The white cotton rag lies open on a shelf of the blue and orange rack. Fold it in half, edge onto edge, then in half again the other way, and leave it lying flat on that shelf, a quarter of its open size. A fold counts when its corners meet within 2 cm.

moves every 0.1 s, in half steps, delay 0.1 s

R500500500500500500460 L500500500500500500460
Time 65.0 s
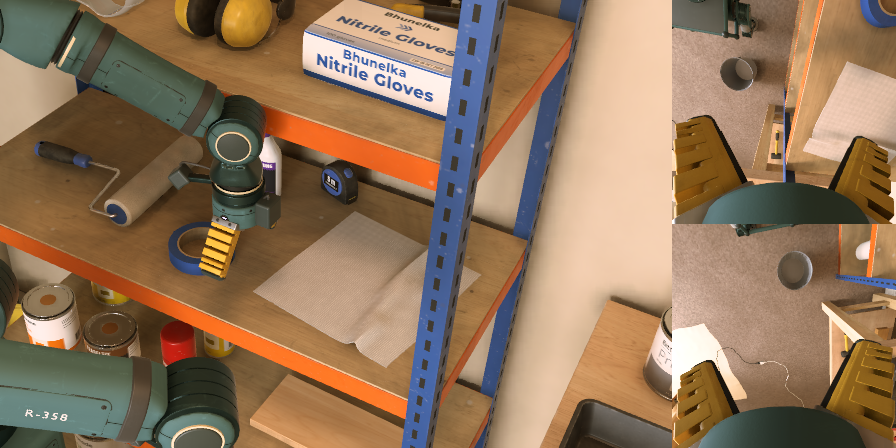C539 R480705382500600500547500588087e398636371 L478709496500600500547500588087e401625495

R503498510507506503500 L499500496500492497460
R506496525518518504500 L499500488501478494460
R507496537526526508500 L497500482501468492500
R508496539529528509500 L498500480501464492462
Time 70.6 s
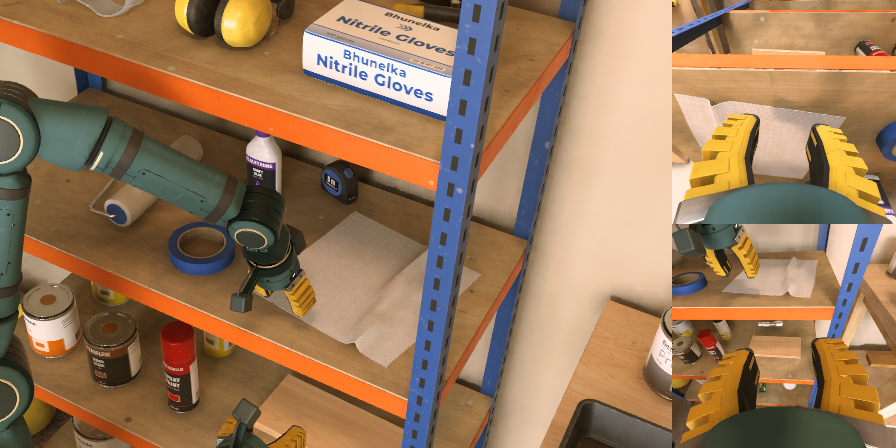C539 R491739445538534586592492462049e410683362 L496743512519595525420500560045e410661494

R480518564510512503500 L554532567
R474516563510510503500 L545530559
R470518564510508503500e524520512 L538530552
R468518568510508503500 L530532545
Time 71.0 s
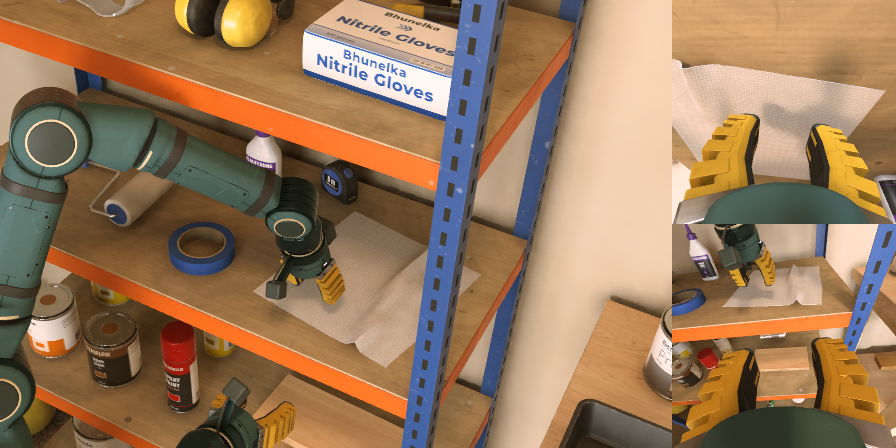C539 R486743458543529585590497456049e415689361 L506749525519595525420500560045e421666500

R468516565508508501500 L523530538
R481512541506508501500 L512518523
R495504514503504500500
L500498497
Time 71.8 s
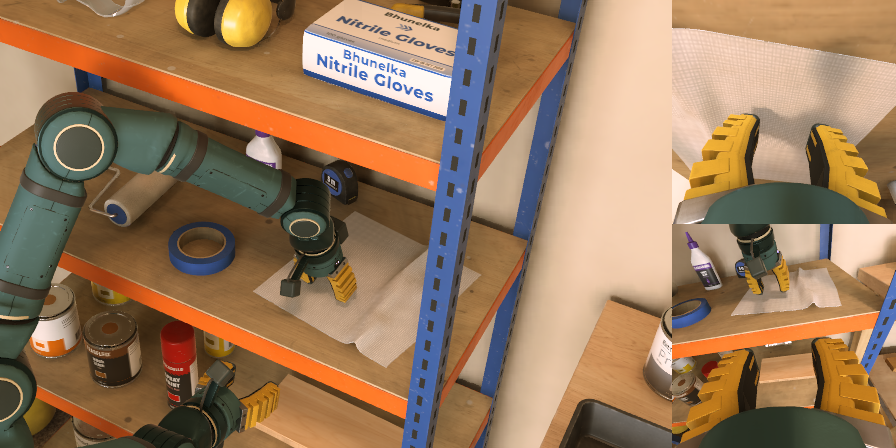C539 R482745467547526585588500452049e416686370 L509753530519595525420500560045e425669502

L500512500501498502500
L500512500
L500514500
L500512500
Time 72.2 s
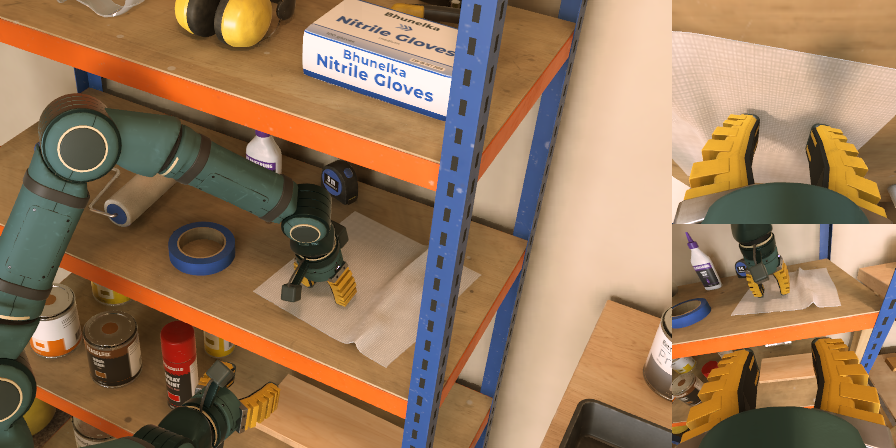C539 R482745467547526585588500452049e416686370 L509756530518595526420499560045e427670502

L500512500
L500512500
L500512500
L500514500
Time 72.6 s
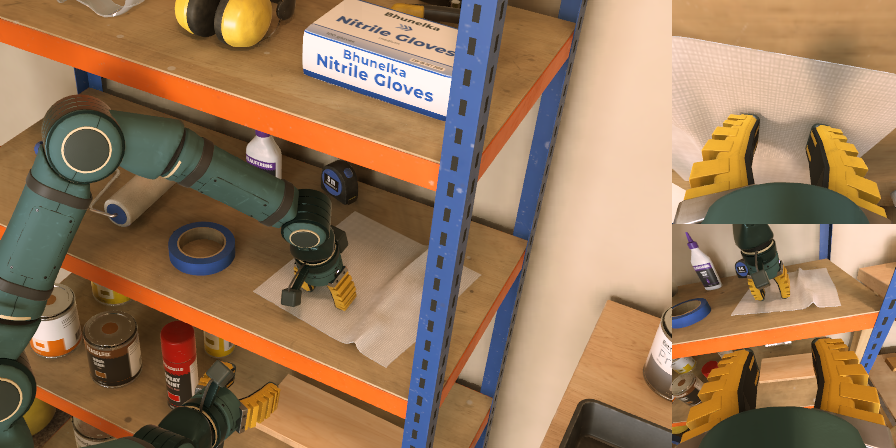C539 R482745467547526585588500452049e416686370 L509758530518595526420499560045e428670503

L500512500
L500500500
hold
hold
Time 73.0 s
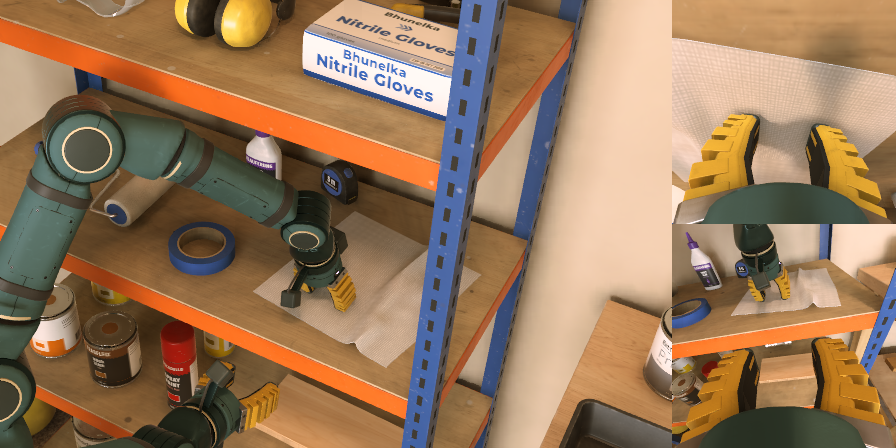C539 R482745467547526585588500452049e416686370 L509758530518595525420499560044e428670503

hold
hold
hold
L500502500
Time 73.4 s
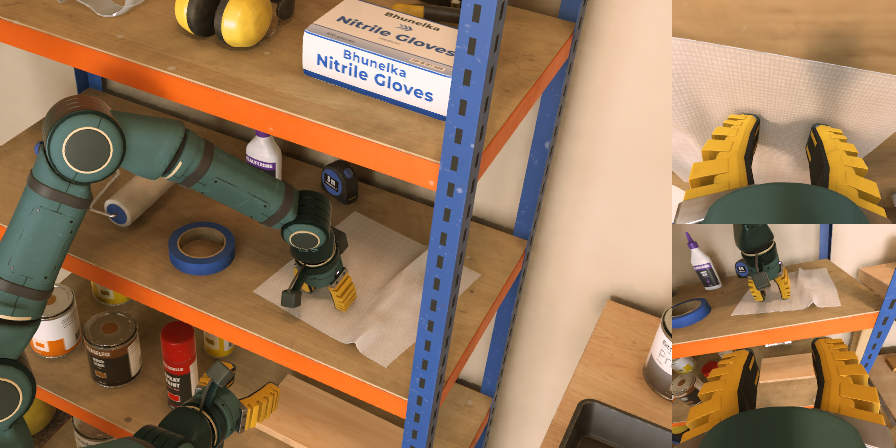C539 R482745467547526585588500452049e416686370 L509758530518595525420500560044e428670503

L497504500
L487504489500496500500
L473504480498490501500
L462504471498488501500
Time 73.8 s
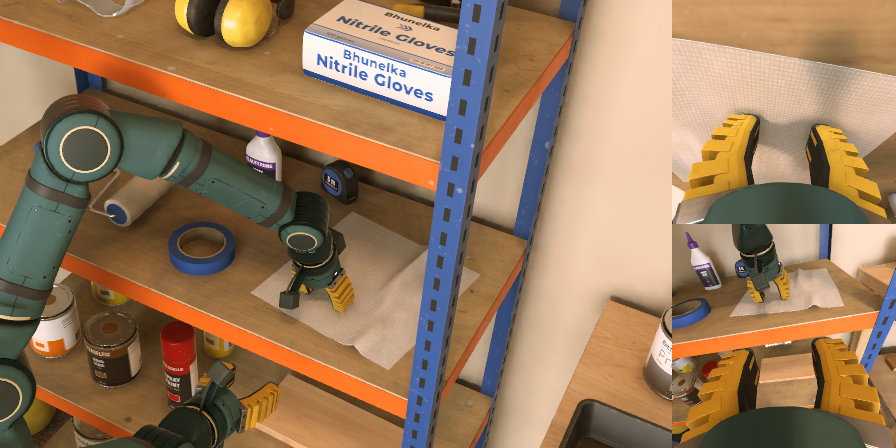C539 R482745467547526585588500452049e416686370 L507758529518595526419500558044e427670502

L458504469500486500500
L462504468500486500500
L468504474500488500500
L481504484
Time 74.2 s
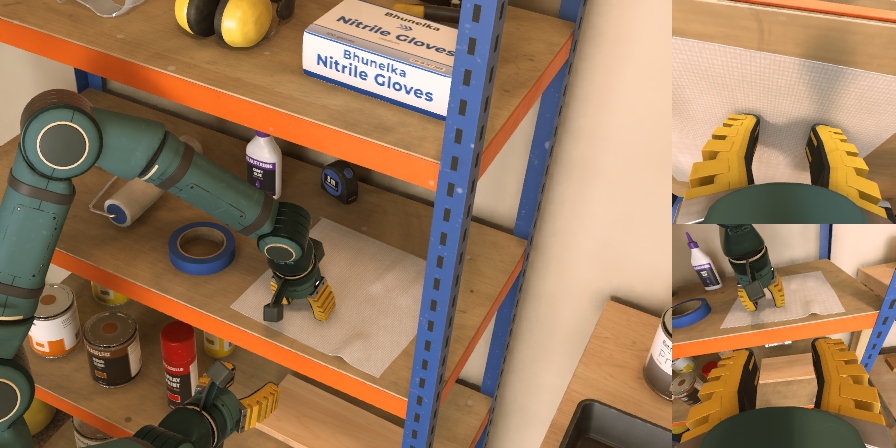C539 R482745467547526585588500452049e416686370 L499758522516595527413500549044e421666499

L491504494
hold
hold
R500500500500500500505 L500496500498498501509
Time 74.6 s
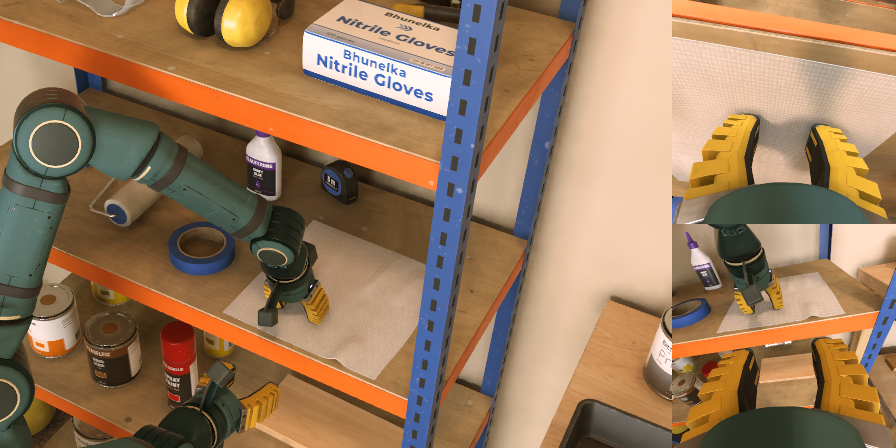C539 R482745467547526585588500452049e416686370 L498758521515595527413500549044e420666499

R502500503498500501500 L502486503
R510504525487500507500 L515476521500500500500
R520508548475500513500 L527470540
R526510563469500518500 L540478552
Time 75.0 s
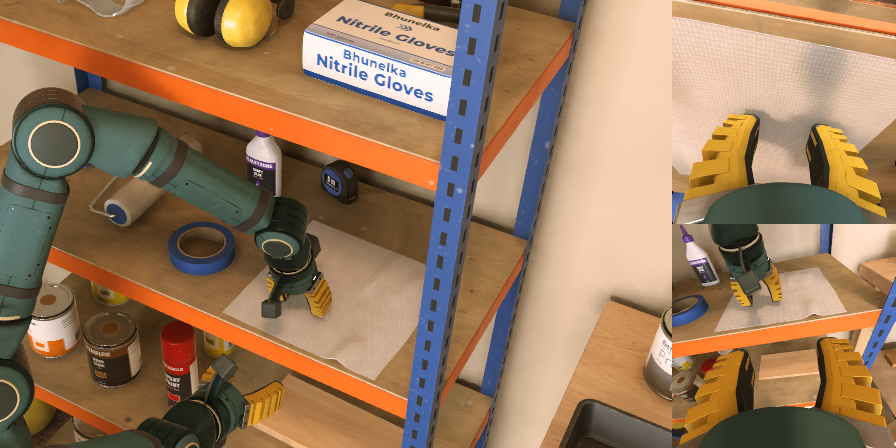C539 R484746472545535582588500452056e418687373 L500754525515595527412500548054e420666499

R527510562467502519500 L548486556
R529508558466502517500 L554494554
R528508559466502517500e546558550 L555498559
R527510562467500519500e534544577 L555502559
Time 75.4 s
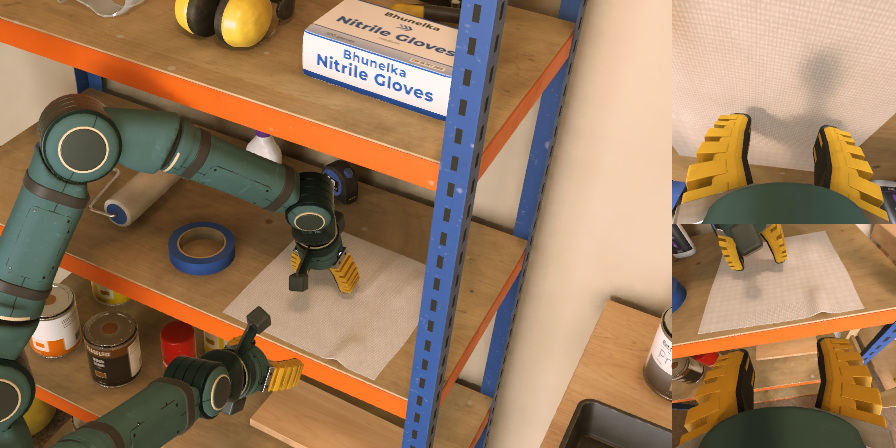C539 R489748483540556572587500451056e426697376 L509752535515595527412500548056e427670502

R524510564467500519500e525538596 L554502557500502500500
R525512561467500516500 L553502553
R525512558467502516500 L550502552
R524514557473502514500 L542506548
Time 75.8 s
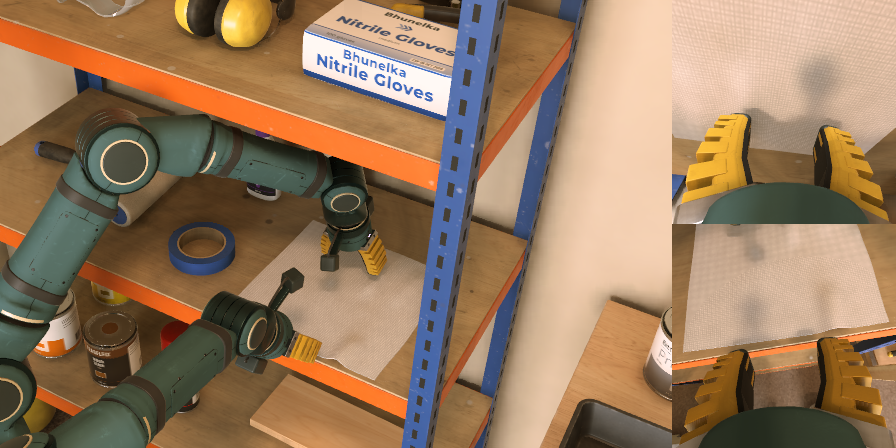C539 R495750497530578555587500451056e432708401 L522753548514595526413500549056e439680508

R524518554478502511500 L535512541
R524524547487500507500 L525518534
R521524539494500502500 L518520529
R514516522 L510514517
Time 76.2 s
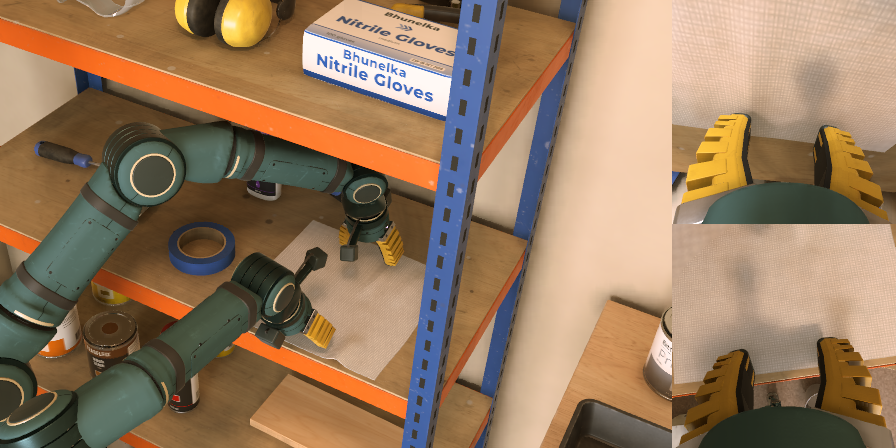C539 R499754506525585546587501451056e431716418 L527756555514595526413500549056e444685511

R506506508
hold
hold
R500508500 L500508500
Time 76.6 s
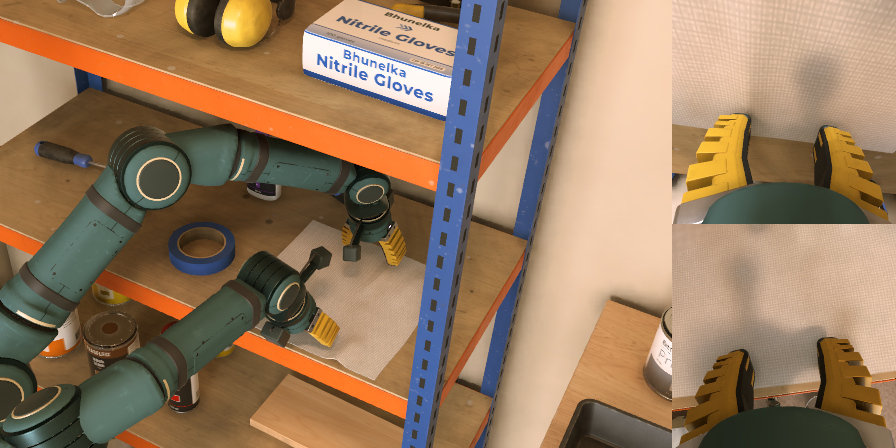C539 R500756508526585546587500451056e431720423 L528757556515595527413500549056e446687512

R502516499 L502514499
R502516499 L502514499
R501510502 L501508502
hold
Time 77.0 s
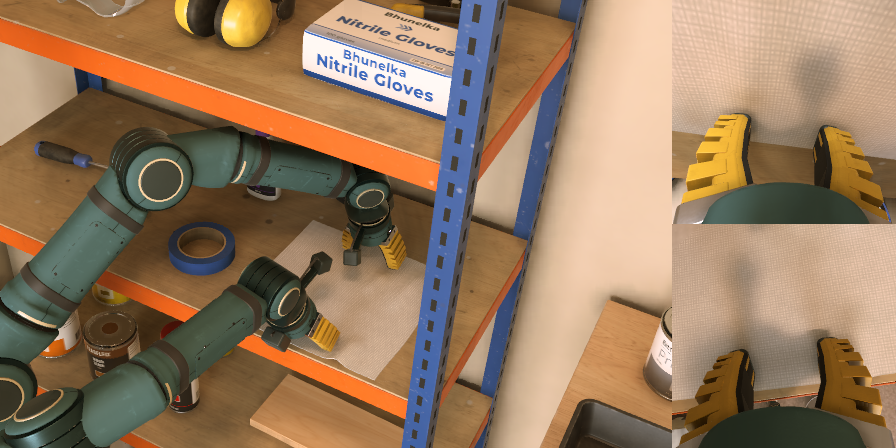C539 R501758508526585546587500451056e431721423 L528759556515595527413500549056e446688512

L500504500
R500504500
hold
hold
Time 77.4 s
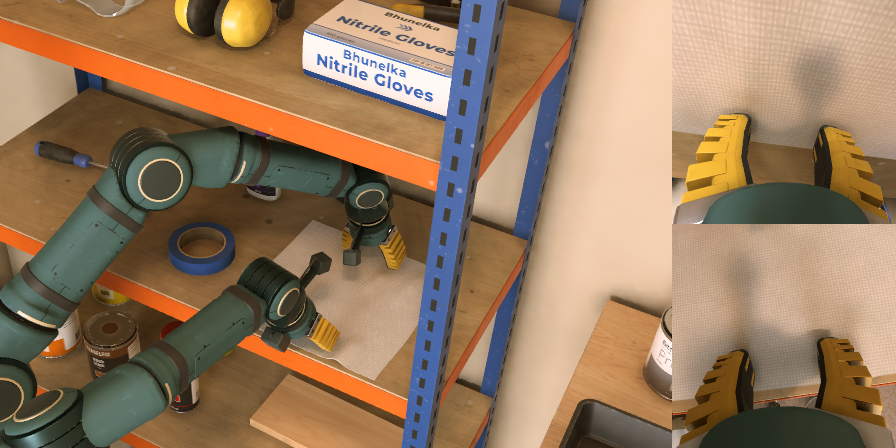C539 R501758508526585546587500451056e431721423 L528759556515595527413500549056e446688512

L500506500
R500506500500500500490 L500506500500500500490
R501506502
R501506502500500500490 L499506498500500503490
hold
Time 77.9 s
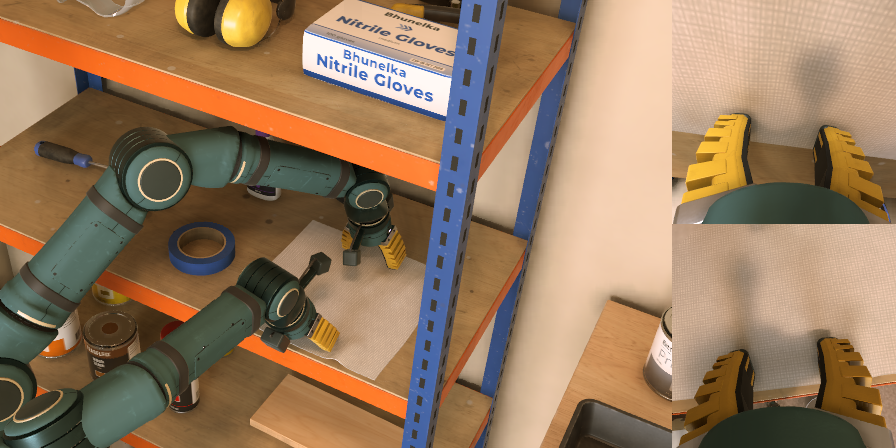C539 R501758508526585546587500451056e431720422 L528759556515595527413500549056e446688512

L500508497500500500490
R501504502 L499506498500500500490
L498506497498500501490
R501506502498500501490
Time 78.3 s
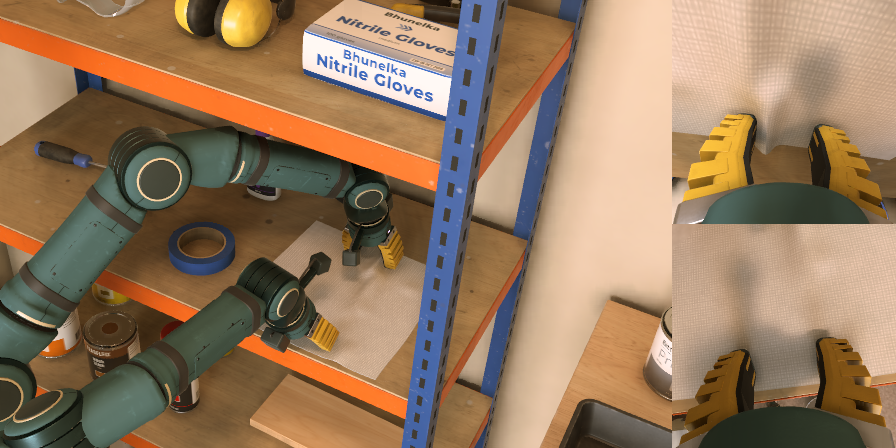C539 R501758508526585546587500451049e431720422 L528759556515595527413500549048e446687512

R500506500498500501490 L500506497500500500490
R501506502500500500490 L500506497501500502490
L499506496501500502490
L498506497500502500490
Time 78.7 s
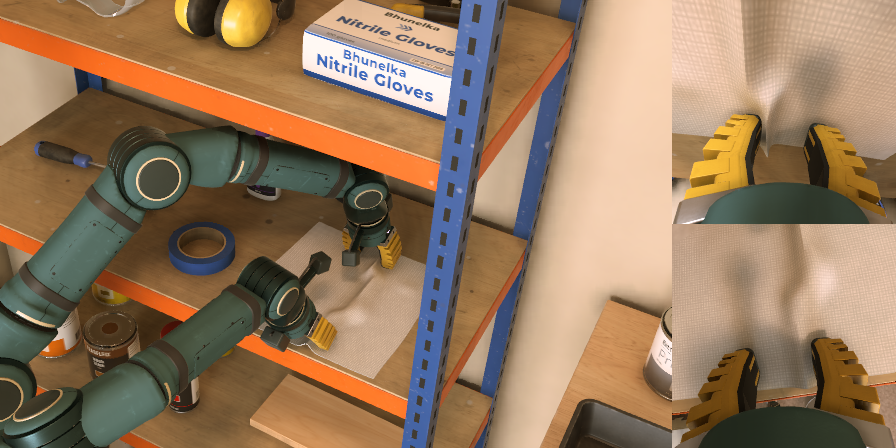C539 R501758508526585546587500451048e431721423 L528758555515595527413500549041e446687511

R502506499498500501490 L499506498
R502502499498500501490 L500504500498500501490
R500500500500500500490 L502500499498500501490
R500496500500500500490 L500496500500500500490
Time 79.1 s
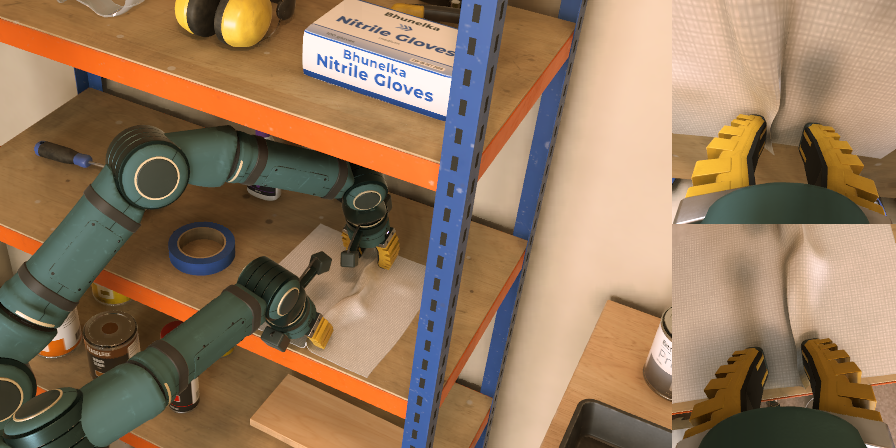C539 R501758507526585546587500451033e431721423 L527758555515595527413500549028e446687511

R500488500500500500490 L500490500500500500490
R500474500499500498490 L500476500502500499480
R500460500495500496480 L499462498503500493500e480484500
R500508500500500500500 L500508500500500500500e501502502
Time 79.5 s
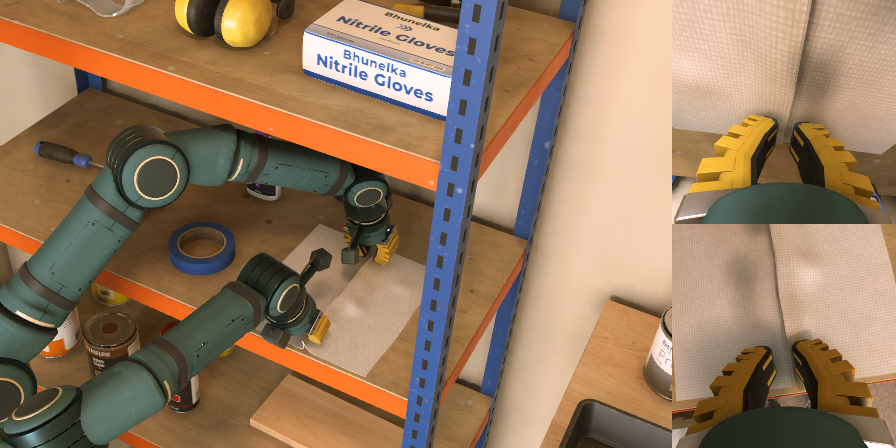C539 R501755508527585545587499451014e430719424 L528755554515595527413500549000e444685511

hold
R504526499502500503500 L506526501
hold
R494496499 L494494499
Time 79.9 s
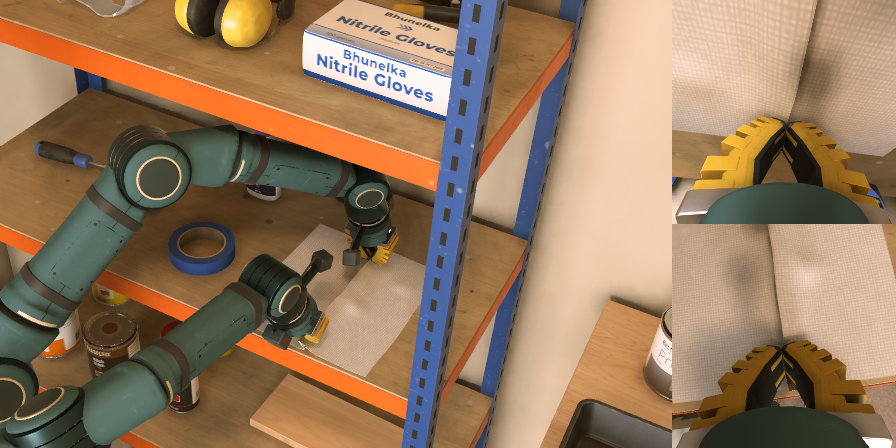C539 R501757508526585546587500451000e431720423 L528758555515595527413500549000e445686511

hold
hold
R497484500495500496500 L497484500498500494500
R496458498490500490500 L494458499498498484500
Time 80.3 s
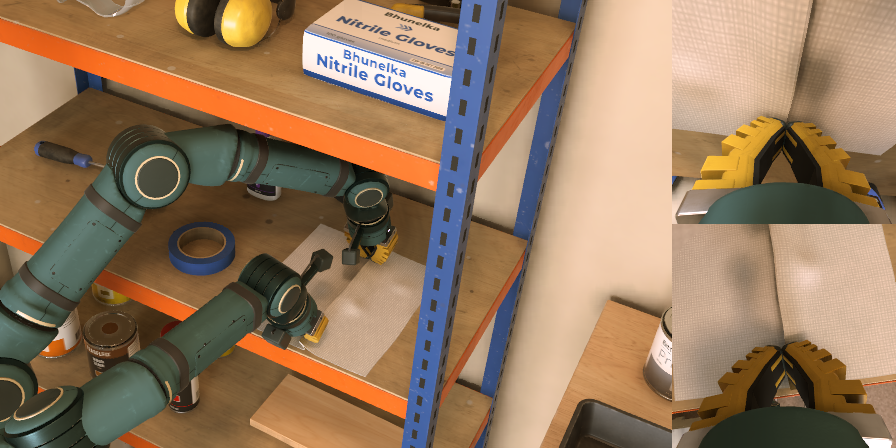C539 R501757507526585546587500451000e431720423 L528757555515595527413500549000e445686511

R496440498485500486500 L494440499499498478500
R498438497482500486500 L495436496500498476500
R497446500481498484500 L497446500498498477500
R498454501483500483500 L497456502495496476500
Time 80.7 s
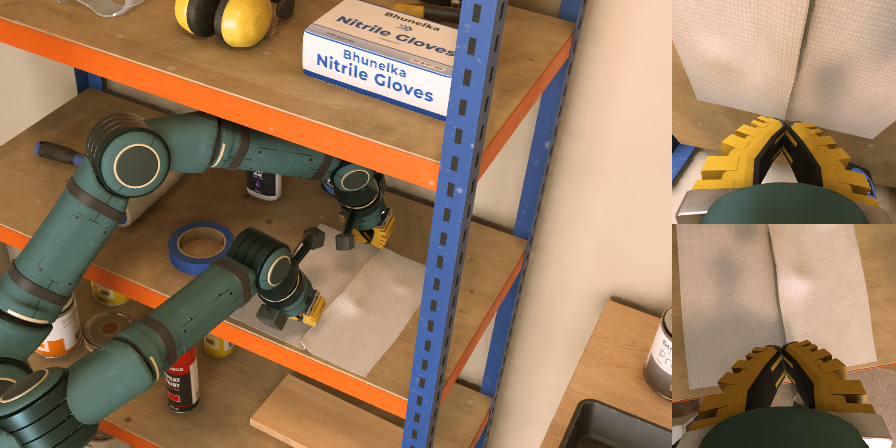C539 R500745507534587537586487452000e426714429 L527746554529592526413514548000e436678509

R498462501483500483500 L497464502494498477500
R500466500482502486500 L498464501492498479500
R497462500479502481500 L495454506493496473500
R491500501503500500500 L493496500500500500500
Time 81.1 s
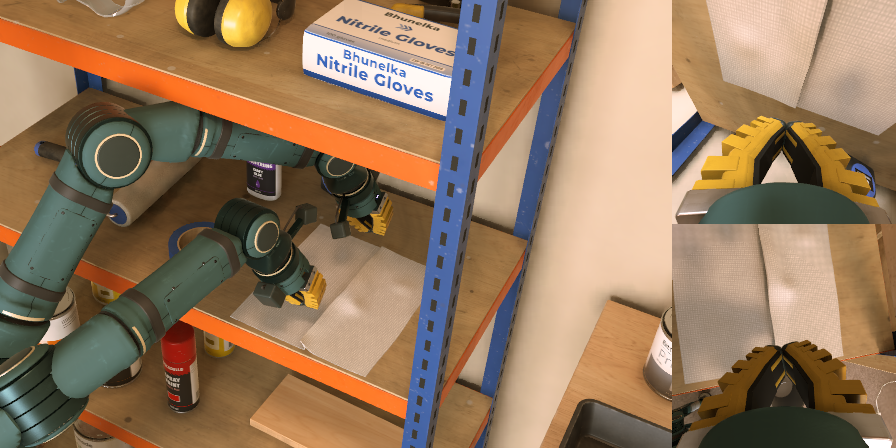C539 R501739507542587527584473454000e422713434 L527742554539589523415525546000e433676509

hold
R500516497507500507500
R494498505
hold
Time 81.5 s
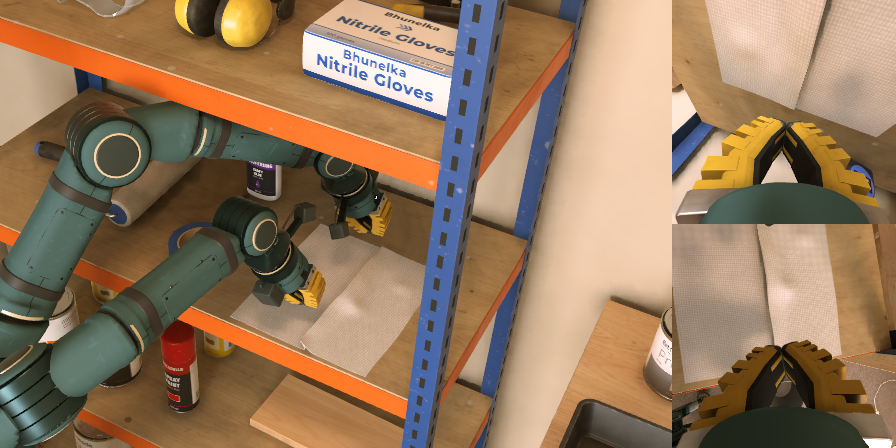C539 R500739507542586528585474454000e423713433 L527742554539590522415525546000e433676509

L497500500500500500500
L496508501
L496514501
L500518500
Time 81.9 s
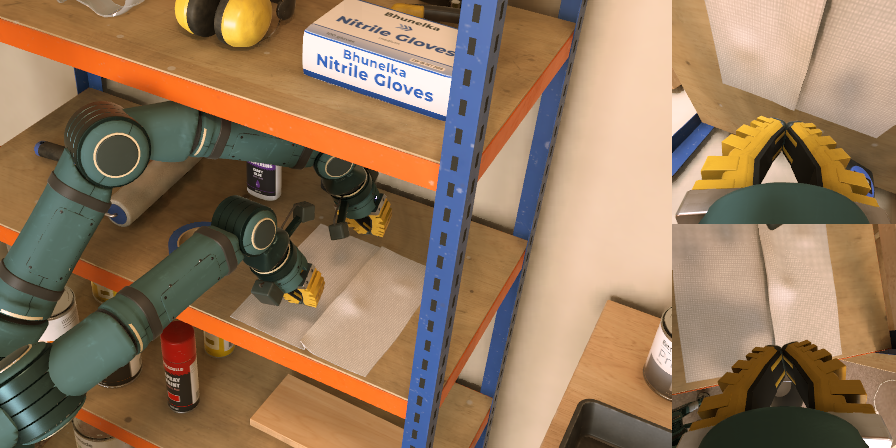C539 R500738507542586528585473454000e423712433 L526742553539590522415525546000e433676509

L502512499
hold
hold
hold
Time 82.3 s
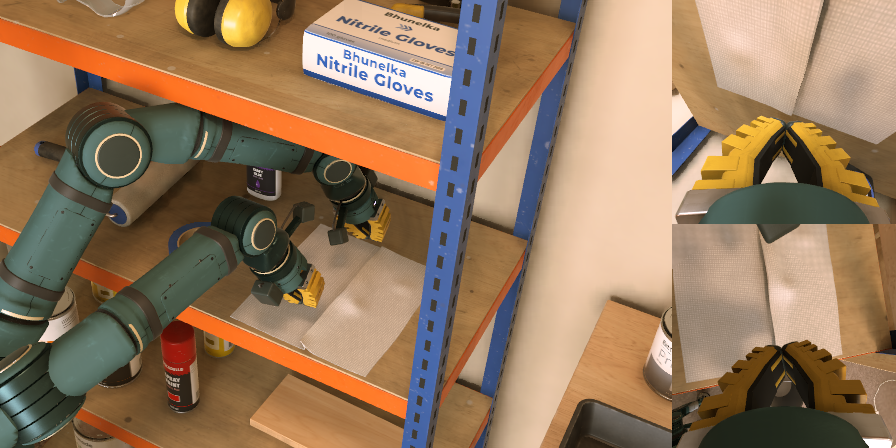C539 R500739507542586528585473454000e423712433 L526745553539590522415525546000e434677509

R501518502507500507536 L502512503503500510536
R500534503515500514500 L505524506504502519500
R501546502520500518500 L509534506505504524500
R503546500521500519500 L507534507505502524500
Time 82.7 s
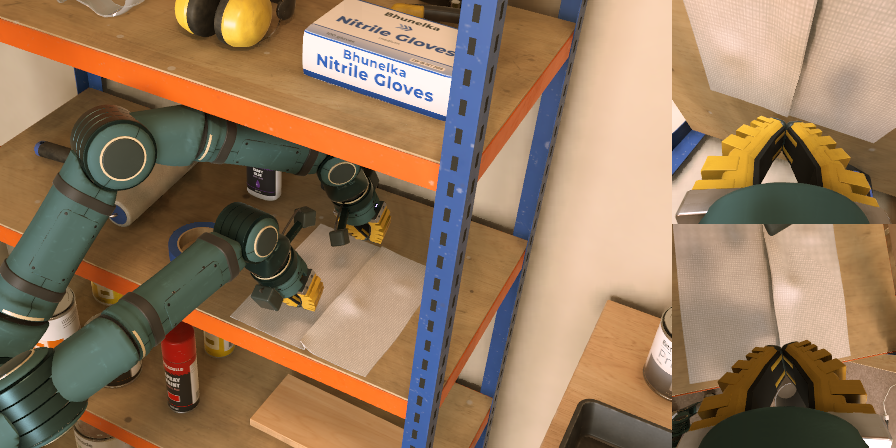C539 R500743507537587533586482452008e426714429 L527748554531592524414517547003e438680510

R498546501521500519500 L505530506506502525500
R500542503520500518500 L505528506505502524500
R501526502 L505518504503502515500
R500510500505500504500
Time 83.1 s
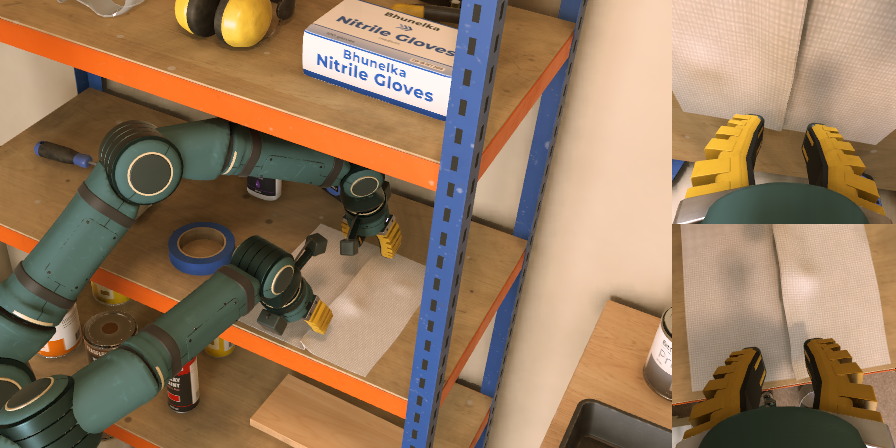C539 R500751508527585545587498451038e430718424 L528754555517595526413502549038e444685511

hold
hold
L500502500
L500502500e494502512
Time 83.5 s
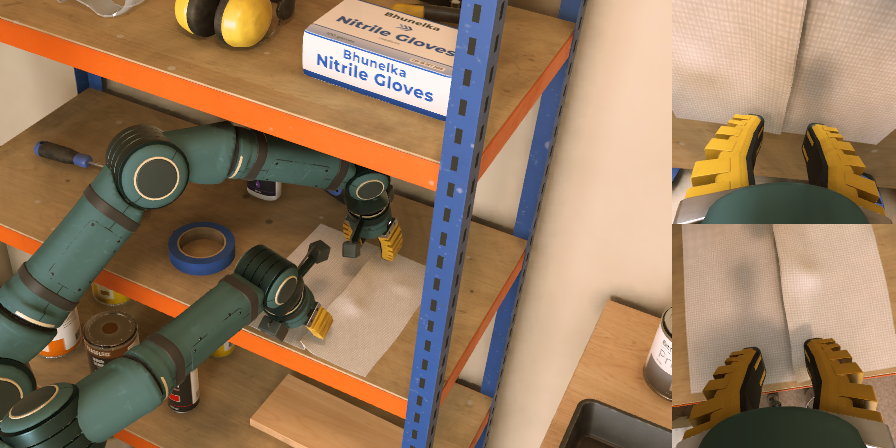C539 R500752508526585547587500451038e430719423 L528754555515595527413500549038e445686511

Le488506521
Le487508527
Le487510527
Le487510527
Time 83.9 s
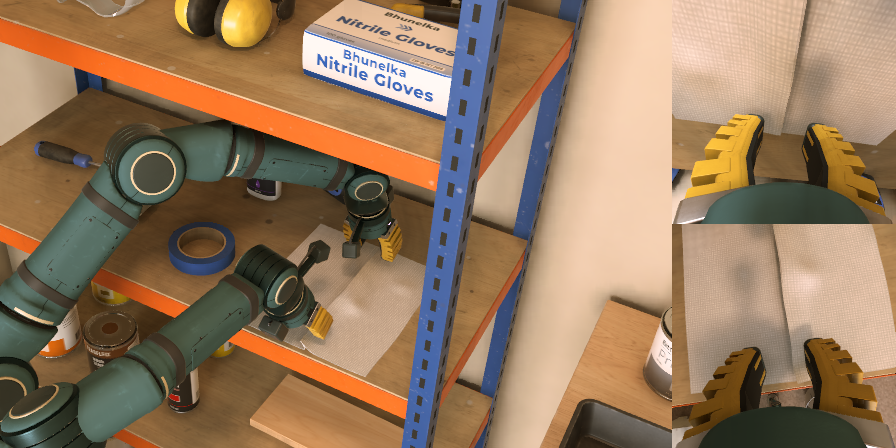C539 R500752508526585546587500451038e430718423 L528755555515595527413500549038e443687515

Le487512527
Le487514527
Le487516527
Le488518528
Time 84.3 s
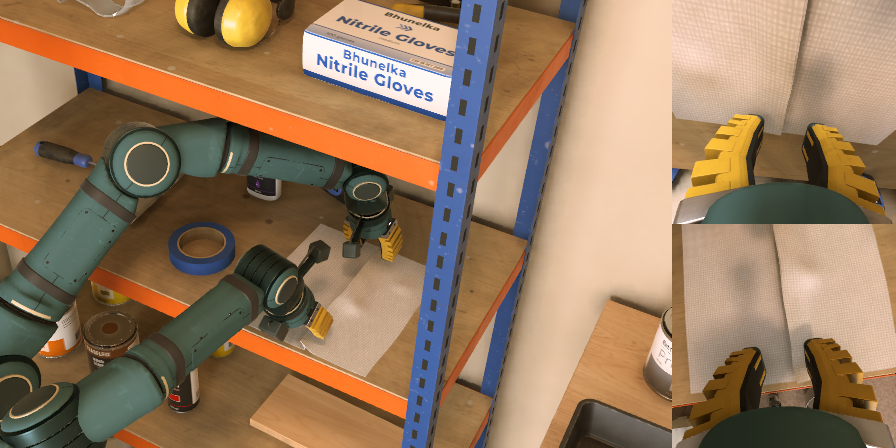C539 R500752508526585546587500451038e430719423 L528754555515595527413500549038e441690521

Le488518528
Le488520528
Le490524530
Le490526530
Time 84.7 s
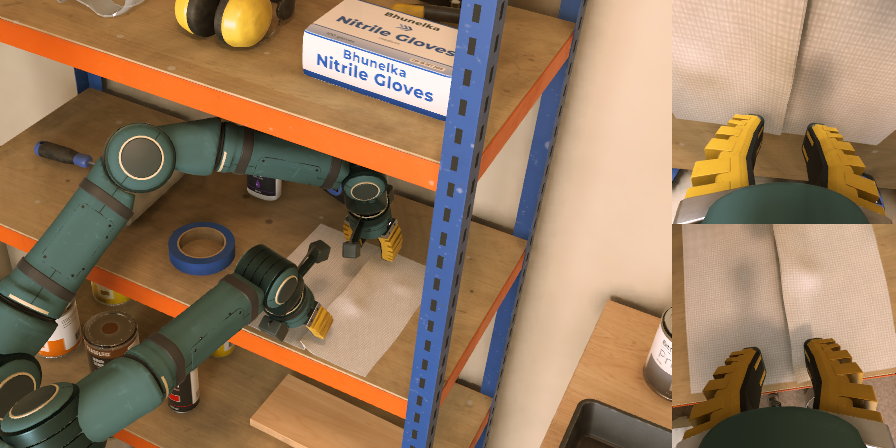C539 R500752508526585546587500451038e430718423 L528754555515595527413500549038e439695527

Le490528530
Le491532531
Le492536530
Le494532526
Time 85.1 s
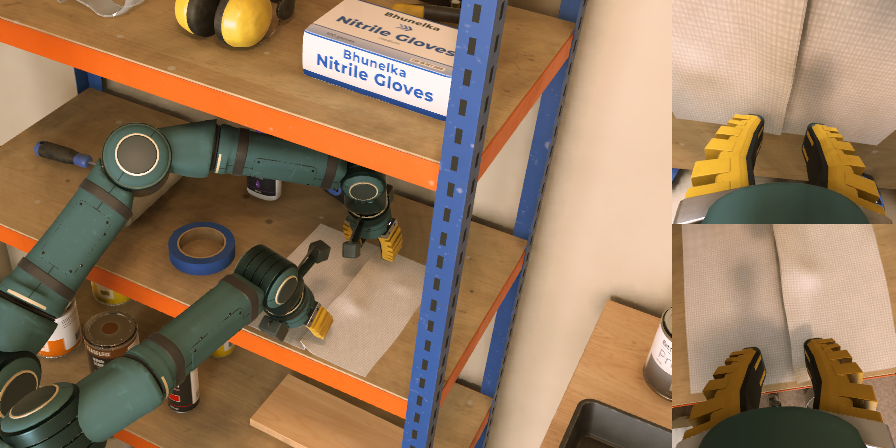C539 R500752508526585546587500451038e430718423 L528754555515595527413500549038e437699532

hold
hold
hold
R500518500 L500512500
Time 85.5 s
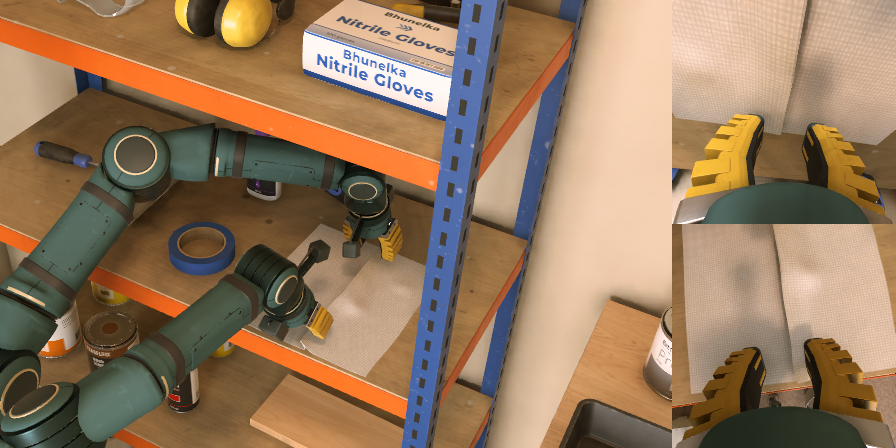C539 R500752508526585546587500451038e430718423 L528754556515595527413500549038e437703535

R500532500 L500522500
R502534499 L500524500
R502520499500500500506 L500516500500500500506
L498508501
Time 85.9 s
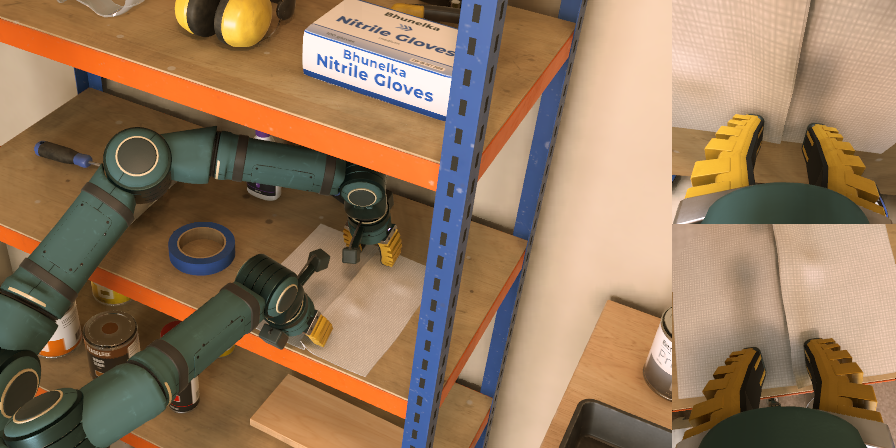C539 R500757508526585546587500451038e431720422 L528758555515595527413500549038e437704535

R500504500 L498504501
hold
hold
hold
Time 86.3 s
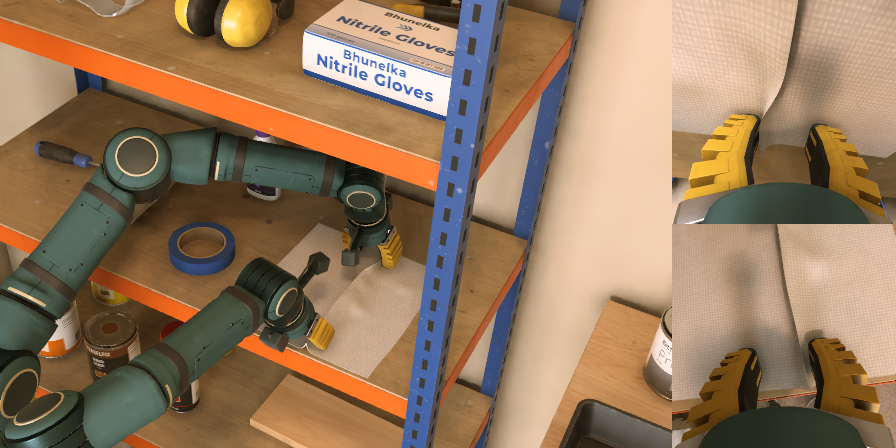C539 R500758508526585546587500451045e432720421 L528758555515595527413500549045e437704536

R500504500500500500507 L501504502500500500507
hold
R501504502498500501506 L500504500500500500506
hold
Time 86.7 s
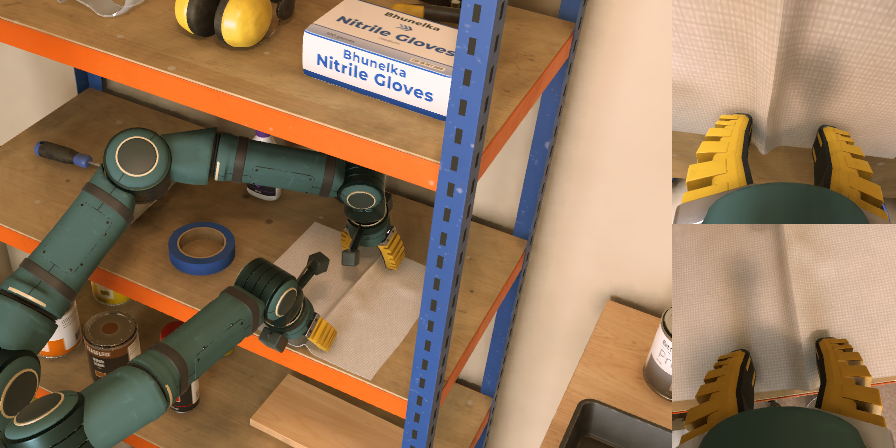C539 R500758508526585546587500451060e432720422 L528759556515595527413500549060e437704536

R501504502500500500507 L501504502500500500507
R501504502 L501506502
R501504502 L501504502
R501504502 L501504502
